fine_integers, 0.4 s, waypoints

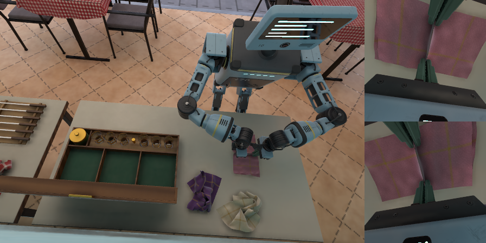R 513 -61 20, 0 16 -99, 100 0 0, 2. L 511 36 20, 0 -17 -99, -100 0 0, 3. Base. Camera 918 -418 1022, -50 3 -86, -5 100 6
51261,-6111,1981,-21389,-21341,-1738,244,51137,3620,1964,21283,-21375,1787,283,0,0,0

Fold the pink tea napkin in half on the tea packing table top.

52285,-6560,4981,-21497,-21325,-1746,0,52635,3695,4964,21296,-21428,1676,0,67,0,1
